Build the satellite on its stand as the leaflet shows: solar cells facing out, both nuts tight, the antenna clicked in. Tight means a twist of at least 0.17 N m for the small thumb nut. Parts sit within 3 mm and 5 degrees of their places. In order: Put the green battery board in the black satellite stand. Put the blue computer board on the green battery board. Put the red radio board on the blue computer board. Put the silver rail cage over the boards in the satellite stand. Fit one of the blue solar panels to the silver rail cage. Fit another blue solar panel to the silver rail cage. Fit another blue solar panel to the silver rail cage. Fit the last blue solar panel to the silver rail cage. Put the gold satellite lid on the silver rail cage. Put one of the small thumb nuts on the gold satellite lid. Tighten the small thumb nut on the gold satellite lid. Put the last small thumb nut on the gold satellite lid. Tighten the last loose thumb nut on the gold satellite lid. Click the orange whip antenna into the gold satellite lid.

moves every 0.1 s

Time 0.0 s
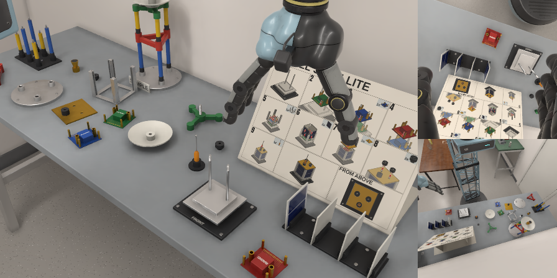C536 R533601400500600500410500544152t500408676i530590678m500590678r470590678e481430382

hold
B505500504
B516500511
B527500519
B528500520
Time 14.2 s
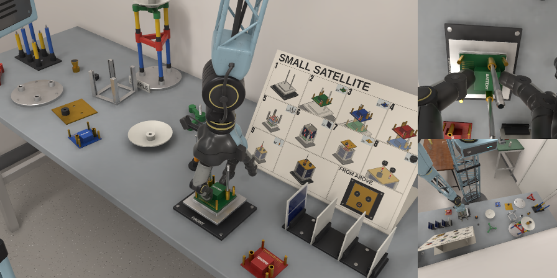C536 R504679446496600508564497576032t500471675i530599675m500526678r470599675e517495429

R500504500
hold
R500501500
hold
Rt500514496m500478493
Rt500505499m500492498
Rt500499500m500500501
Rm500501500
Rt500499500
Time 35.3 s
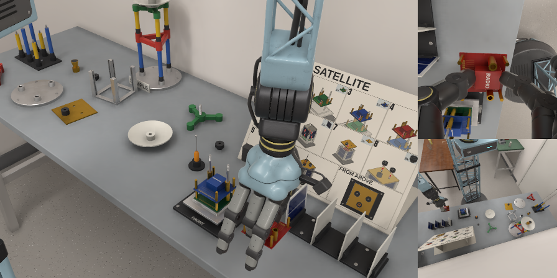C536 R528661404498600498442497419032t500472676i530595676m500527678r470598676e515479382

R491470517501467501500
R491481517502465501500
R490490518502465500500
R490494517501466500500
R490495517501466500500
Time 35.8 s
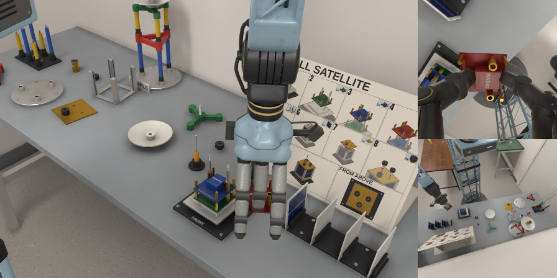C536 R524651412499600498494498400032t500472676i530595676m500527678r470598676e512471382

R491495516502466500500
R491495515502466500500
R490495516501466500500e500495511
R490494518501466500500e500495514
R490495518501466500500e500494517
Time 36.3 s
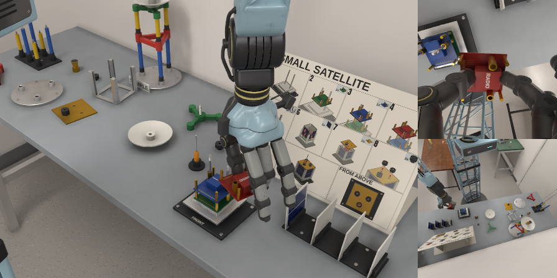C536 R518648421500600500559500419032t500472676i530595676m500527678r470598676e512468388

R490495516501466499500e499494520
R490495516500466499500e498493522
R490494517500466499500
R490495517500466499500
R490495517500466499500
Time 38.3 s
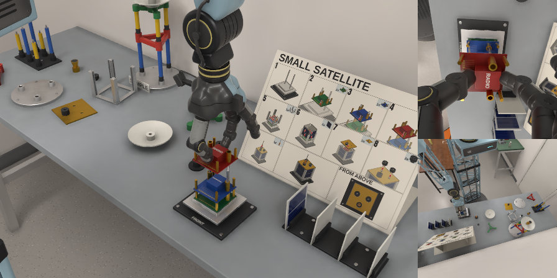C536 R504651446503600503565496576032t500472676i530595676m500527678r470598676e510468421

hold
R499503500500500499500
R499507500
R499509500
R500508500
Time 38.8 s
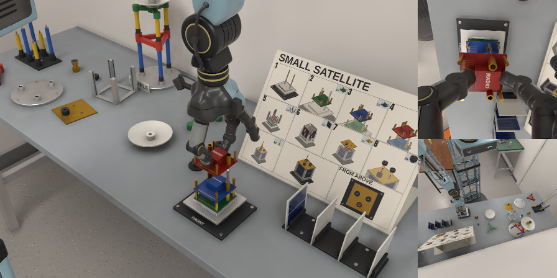C536 R504653446504600503565495576032t500472676i530595676m500527678r470598676e512471420

R499505501
hold
R500500500
hold
hold
hold
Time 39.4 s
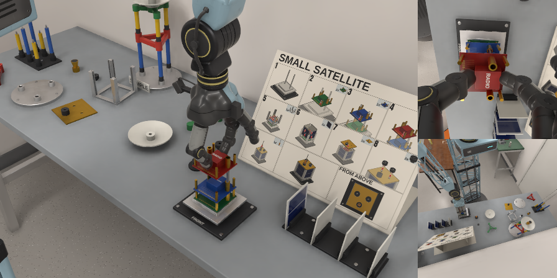C536 R504655446504600503565495576032t500472676i530595676m500527678r470598676e513473419

R500509501
R501518501500499500500
R501522500
R500523500e510526492
R500516500
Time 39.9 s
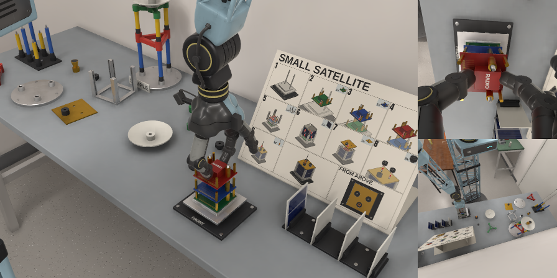C536 R504663446503600503564496576031t500472676i530595676m500526678r470598676e516482418

R500507500
hold
hold
R500500500
hold
Rt500515495m500477492
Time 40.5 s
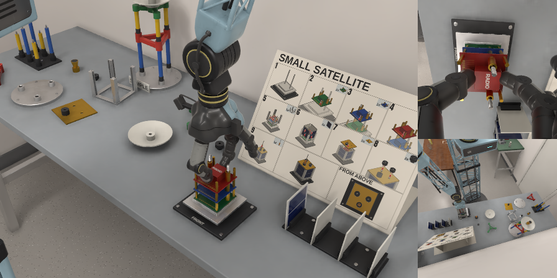C536 R504665446504600503564495576032t500472676i530595676m500527678r470598676e517484418

Rt500505499m500492498
Rt500499500m500500501
Rm500501500
Rt500499500
Rt500499500m500500499
Rt500497500i500502499m500502499r500502499
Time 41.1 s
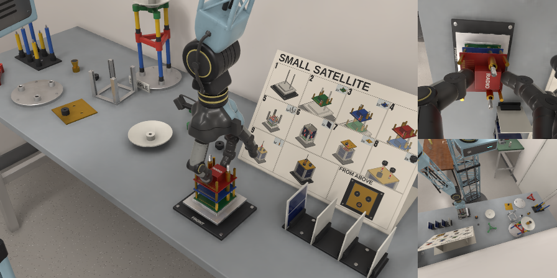C536 R504665446504600503564495576036t500470676i530595676m500529678r470598676e517484418

Rt500493499i500511495m500505499r500510494
Rt500492500i500516491m500506500r500516490
Rt500495500i500521488m500504500r500516490
Rt500499500i500519487r500516489
R500499500i500514490r500512490
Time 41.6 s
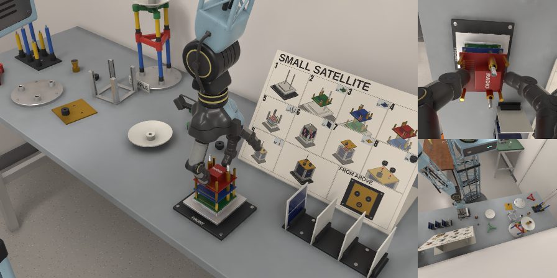C536 R504665446504600503564495576048t500463676i530616664m500534678r470615665e517484417

R500495500i500508493r500509493
R500487500
R499478500
R499464501i500502499r500501499e484461508
R497454505500499500500t500498500m500502500e476450515
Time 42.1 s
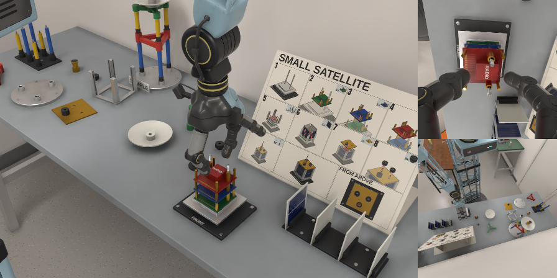C536 R504656446504600503564495576048t500463676i530624657m500534678r470624657e513474419

R489459519500496500500t500494500m500506500e473455530
R479473534499493501500t500491500m500509500e475470544
R473488545499491501500t500488500m500511500e478487554
R472498549499490500500t500488500m500512500e481497556
R470504549499490500500t500487500m500512500e481504556
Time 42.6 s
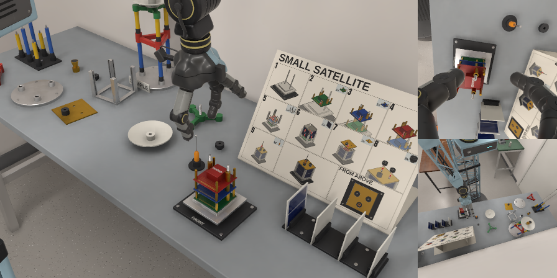C536 R493643463503600503554495584069t500453676i530625657m500546678r470625657e501461439

R470505548499490500500t500487500m500512500e479505554
R470505548499490500500t500487500m500512500e475505553
R470504547500490500500t500487500m500512500
R472504545500491500500t500487500m500512500e472503546
R474503543500491501500t500487500m500512500e467502547
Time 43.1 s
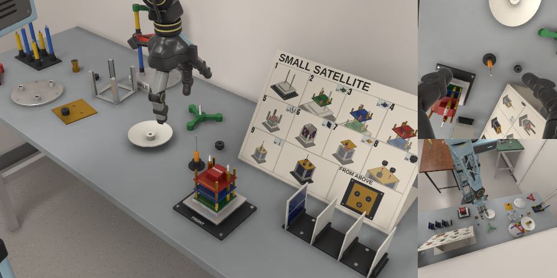C536 R478646488503600503539496592105t500435676i530625657m500563678r470625657e488463466

R477503539500492501500t500487500m500512500e465501543
R481503532500493500500t500488500m500512500e468501536
R484502525500495500500t500489500m500512500e470501530
R486501523500495500500t500489500m500511500e467500530
R487502522500496500500t500488500m500511500e459500534
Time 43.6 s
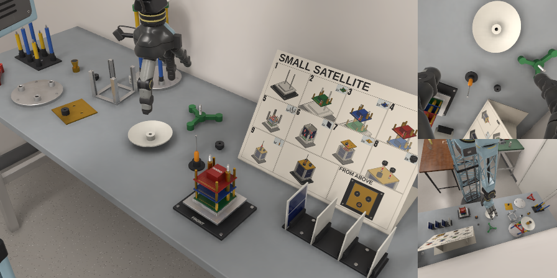C536 R468647504502600502528497596140t500418676i530625657m500582678r470625657e470464485

R489502519500496500500t500489500m500508500e453500536
R491501516500497500500m500505500e454501532
R491501514500497499500e462502524
R492501513500497499500e466503520
R492501513500497500500e467504518
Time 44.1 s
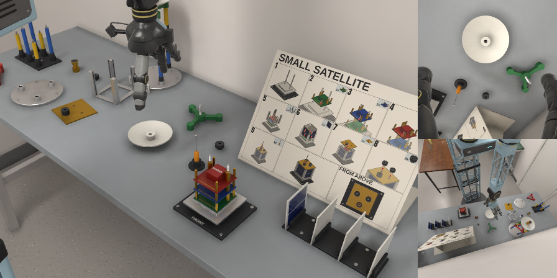C536 R463648512502600503522497597152t500407676i530625657m500591678r470625657e448464500

R491501514500497500500e470504516
R488502517499496500500e470505515
R482502529499494500500e462507518
R476503540500492500500e454510520
R471504547500490500500e450512520
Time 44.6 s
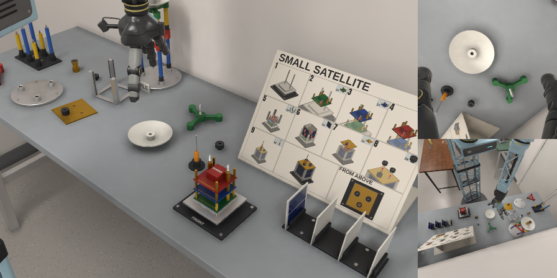C536 R455649525501600502513498599152t500407676i530625657m500591678r470625657e429468509

R469505549500490500500e448515519
R470504549500490500500e447517517
R470504549500490500500e449519514
R469504549500490499500e454520511
R469505549500490499500e459521509
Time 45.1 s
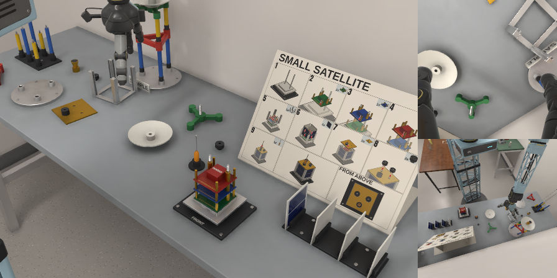C536 R438652550500600501495499600152t500407676i530625657m500591678r470625657e402477517

R470505549501490500500e463521507
R470506548501490501500e468525507
R472512546500490500500e475529507
R476520541500491500500e482533507
R484526526e492533507
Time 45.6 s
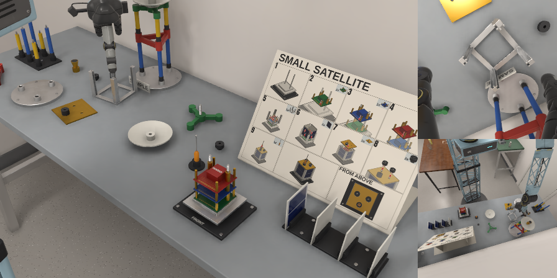C536 R423657574500600500477500597152t500407676i530625657m500591678r470625657e385492521

R493525512501498500500e501524505
R499516503e504513503
Re504503501
R500500500
hold
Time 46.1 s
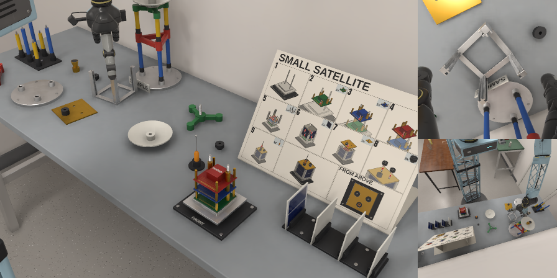C536 R421664578500600501475499597152t500407676i530625657m500591678r470625657e385499522

hold
hold
R501510497
R501519494501500501500e506513503
R502521495e504516503
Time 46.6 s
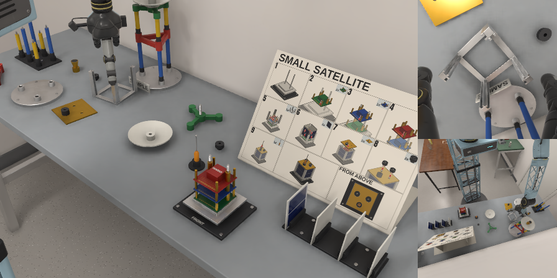C536 R421668576499600501475499597152t500407676i530625657m500591678r470625657e386502523

R501515498e503512502
R500508499e502507501
Re501501500
R500500500
Rt500502500m500498500
Rt500505500m500495500
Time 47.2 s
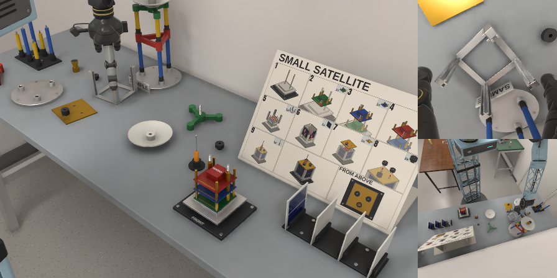C536 R421672576499600502475498597152t500408676i530625657m500590678r470625657e387505523

Rm500495500
Rt500504500m500496500
Rt500503500m500496500
Rt500504500m500496500
Rm500496500
Rt500501500m500499500
Rt500504502i500498502m500491503r500498502
Rt500510503i500494505m500481504r500493506
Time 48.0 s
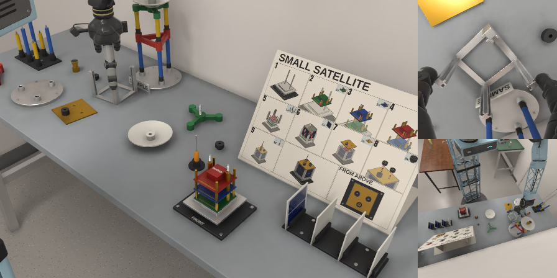C536 R421672576499600502475498597143t500415677i530624657m500582678r470624657e387505523

Rt500515504i500493506m500473505
Ri500492506m500475504r500492506
R501498499t500516503i500492506m500475503r500492506
R501495499i500492506r500492506
R500491500t500513502i500492505m500481501r500492505
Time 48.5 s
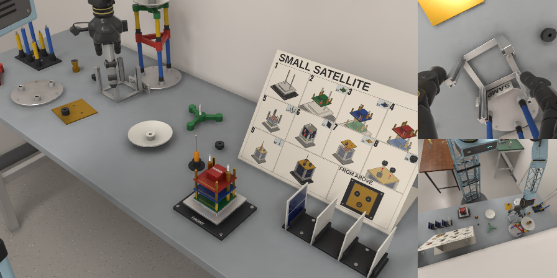C536 R421671576499600502475498597106t500429679i530612667m500558682r470612667e387504523

R499488500t500511500i500492505m500489499r500492505
R499487500t500510499i500492505m500490498r500492505
R500491500t500513497i500492505m500489497r500492505
Rt500518496i500492505m500484495r500492505
Rt500520496i500494503m500482495r500494503
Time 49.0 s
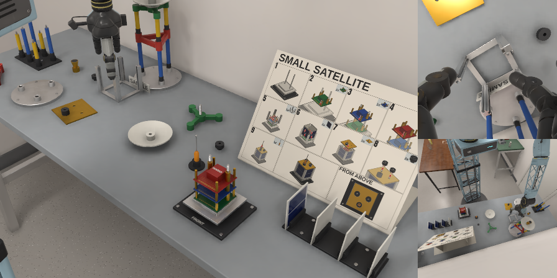C536 R421667576499600502475498597070t500446677i530601674m500539678r470600674e387500523

Rt500520497m500483496
Rt500520497m500484497
Rt500517497i500497501m500487497r500497501
Ri500497501m500492498r500497501
Rt500511498i500497501m500496499r500497501
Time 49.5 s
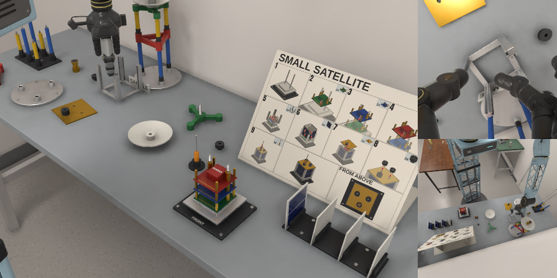C536 R421666575499600501476499597035t500461675i530596676m500520673r470595676e386500523

Rm500499500
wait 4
R501501503501499500500
hold
hold
hold
R501496504t500507499i500501500m500502501r500501500
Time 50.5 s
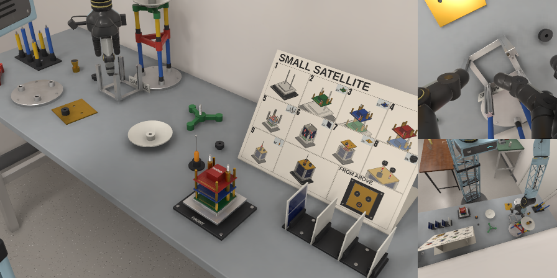C536 R421666575499600500475500597034t500462675i530595676m500519673r470594676e386500523

R501490504t500491505i500509496m500519508r500509496
R501488503501500499500t500464507i500517491m500548510r500517491
R501490501t500446501i500523486m500566503r500523486
R501494500t500456498i500520486m500553497r500520486
Ri500513490m500531494r500514490
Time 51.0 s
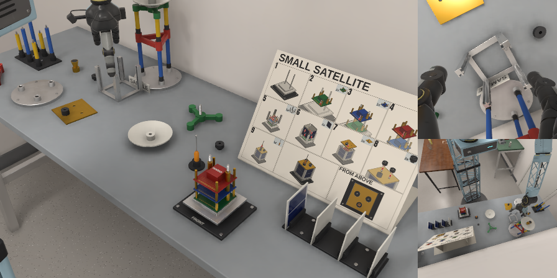C536 R421662576500600501475499597135t500421680i530617663m500579681r470616664e385497522

Rt500488497i500506494r500508493
Rt500491497i500505496
R500498500500498500500
R500493501500493500500t500497499i500503497r500504497
R501488501500485500500t500500499i500505496
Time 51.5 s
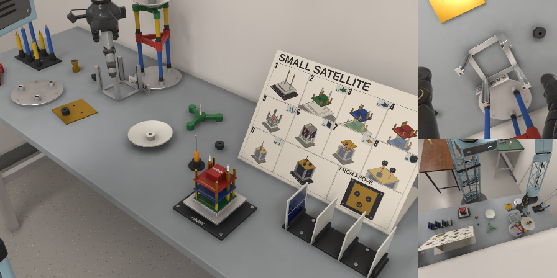C536 R421661576500600501471499596152t500406676i530621660m500590678r470622660e385496522

R503491503500474500500t500501500r500503497
R504498504500465500500
R504503505499460500500e519501501
R503502505499459500500e520501501
R503502504500459501500e521500500
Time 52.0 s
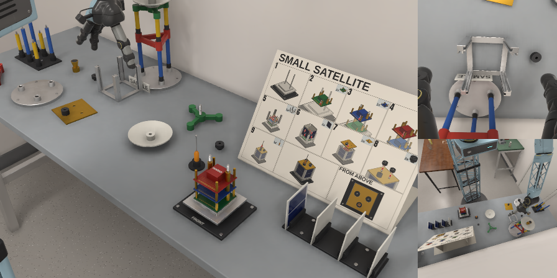C536 R423659578500600500421500561152t500407676i530623658m500590678r470625657e394493522

R504502504500459501500e523500500
R504503504500460500500e522501500
R503504504500464500500e520503500
R502509503500474501500e515509501
R501513502500485501500e510511501
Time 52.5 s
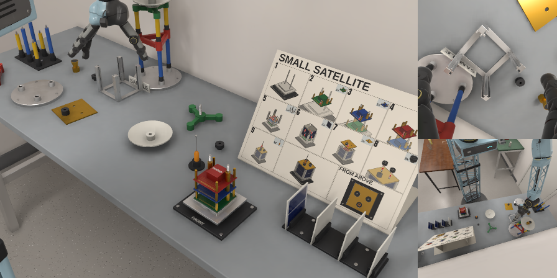C536 R424661580499600500400499499152t500407676i530624658m500590678r470625657e405495522

R500511500501494500500
hold
R500499500500500500500
hold
hold
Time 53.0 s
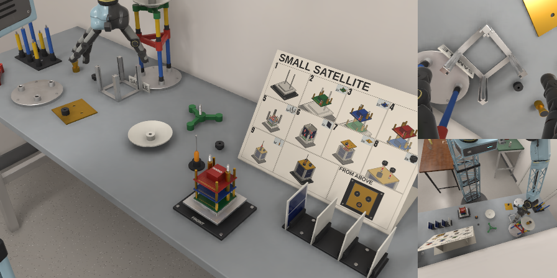C536 R424664581499600500400499493152t500407676i530624658m500590678r470625657e406497522

hold
R502510499
R504519499501501500500
R504522499
R502515500
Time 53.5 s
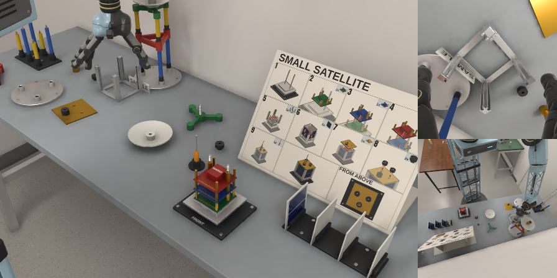C536 R426670581499600500400499494152t500407676i530624658m500590678r470625657e407502523

R500507500500500500500
R500502500
hold
Rt500502500i500501499m500498500
Rt500505500m500495500
Rm500495500
Rt500504500m500495500
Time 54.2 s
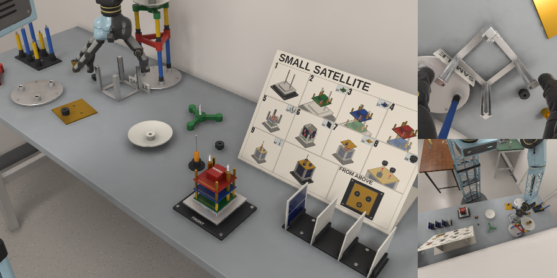C536 R426672581499600500400499494150t500412676i530623659m500585678r470625657e408504523

Rt500504500m500495500
Rt500504500m500495500
Rt500504500m500501500
Rt500499500m500498501
Rt500504502i500500499m500489503r500497503
Rt500510503i500497503m500477504r500493506
Rt500516504i500493506m500473504
Ri500492506r500492506
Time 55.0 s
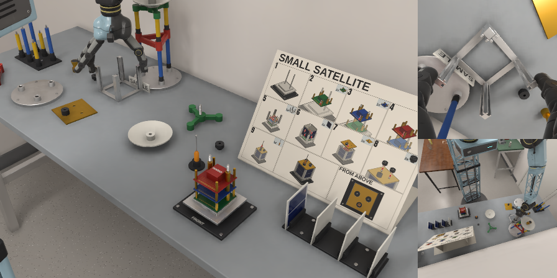C536 R426672580499600500400499494141t500416677i530619662m500580679r470620661e408504523

R501498500t500516503i500492506m500474503r500492506
R501495500i500493505r500492506
R500491500i500493504r500492505
R500487500i500494504m500474504r500492505
R500485500i500495503r500492505
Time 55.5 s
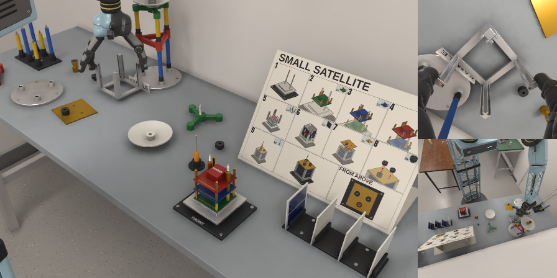C536 R426669581499600500400499494140t500417676i530607670m500580678r470608669e408501523

R500490500i500494503r500492505
Ri500496502r500492505
Ri500496502r500494503
Ri500496502
hold
Ri500496502r500498501
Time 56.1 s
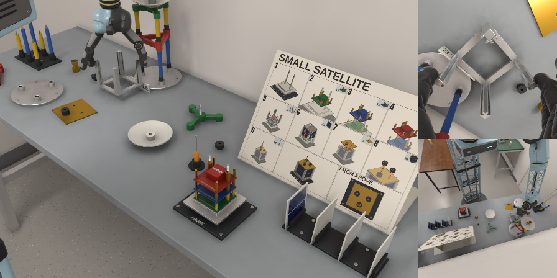C536 R426667581499600500400499494140t500417676i530599675m500580679r470598675e408499523

R501497500
R501485498
R503472493500502500500
R510466481500506500500e501464492
R518469467500511500500
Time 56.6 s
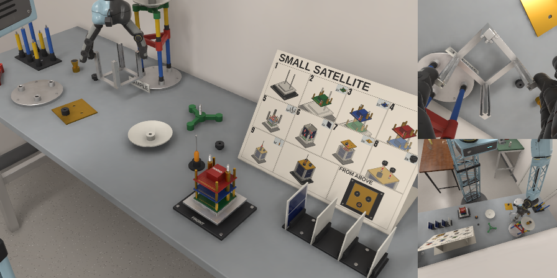C536 R428658577499600500400499498140t500416676i530597676m500580679r470596676e408489520

R523478458500514500500
R526485454500515500500t500514503i500498500m500477502r500499500
R526489452499515500500t500509500m500489499
R526489453499516500500t500487497i500528481m500515496r500529481
R526489453499516499500t500489496m500514496
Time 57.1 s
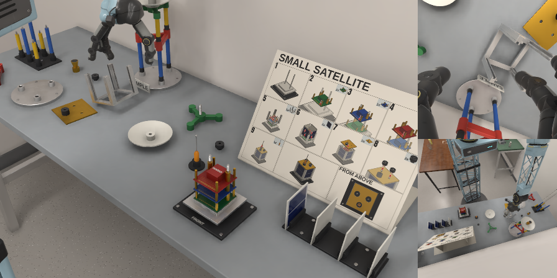C536 R441649554499600501403499525098t500432679i530600674m500553681r470600674e419473514

R526489452499515499500t500491497m500510497
R526489452499515500500t500499498m500500498e525480484
R527488452500515500500t500502499m500496499e528481482
R528489452500516500500t500503500m500495500e531482480
R527489452500516500500t500506499m500494500e534483478
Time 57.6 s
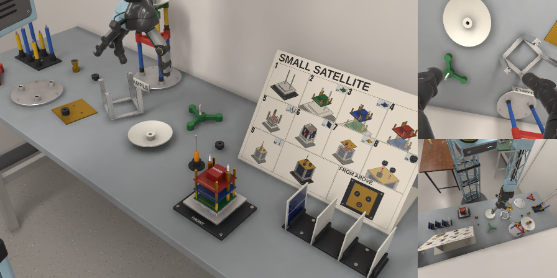C536 R455643529501600502414500551114t500424676i530624657m500561678r470623658e434462505

R526489452499515500500t500507500m500494501e535483476
R526489452499515500500t500507500m500495500e535484474
R527489452500515500500t500506500m500495500e536485472
R527490452500516500500t500505500m500495500e537486469
R527489452500516500500t500505500m500495500
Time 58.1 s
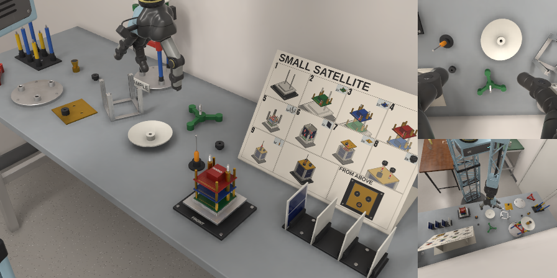C536 R469637505502600502432500573098t500432676i530624657m500554678r470623658e454454490

R526490452500515500500t500506500m500495500
R527489452500515500500t500506500m500495500
R526489452500515500500t500506500m500495500
R527488452500516500500t500506500m500495500
R526488451500516500500t500505500m500495500
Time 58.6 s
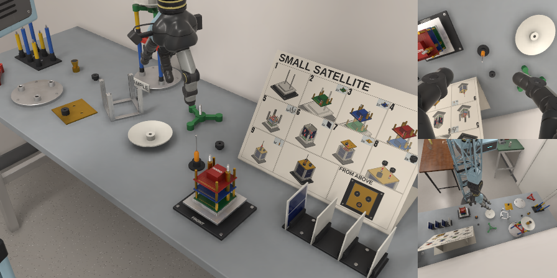C536 R483632480502600502455499589084t500439676i530624657m500547678r470623658e472447469

R526488452500516500500t500505500m500495500
R526488453500515500500t500505500m500495500
R525489453500515500500t500505500m500495500
R524492453501515500500t500505500m500495500
R523505457501514499500t500505500m500495500
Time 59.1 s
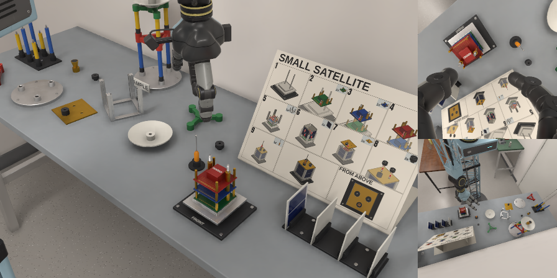C536 R497626455503600502481498598071t500446676i530624657m500540678r470623658e484442445

R520519463500512500500t500505500m500495500
R512530479500507500500t500505500m500495500e533529476
R505532493t500505500m500495500e530532485
R499524499t500505500m500495500e520525493
R499513501t500505500m500495500e510514497
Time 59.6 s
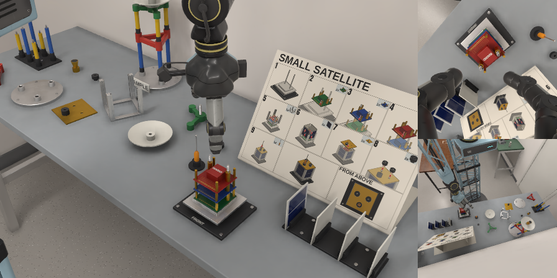C536 R503639445503600502492498600057t500452676i530624657m500533678r470623658e499454434

Rt500505500m500495500e503505498
R500501500t500505500m500495500
R500500500500501500500t500505500m500495500
Rt500505500m500495500
Rt500505500m500495500
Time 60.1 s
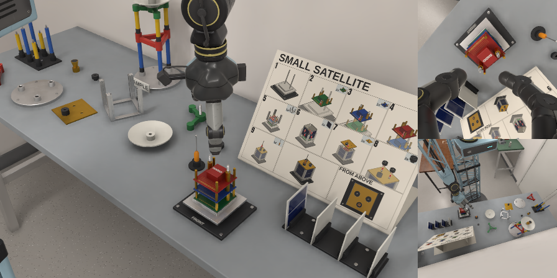C536 R503640445503600502493498600044t500459676i530624657m500526678r470623658e500455434

Rt500505500m500495500
Rt500505500m500495500
Rt500505500m500495500
Rt500505500m500495500
Rt500505500m500495500
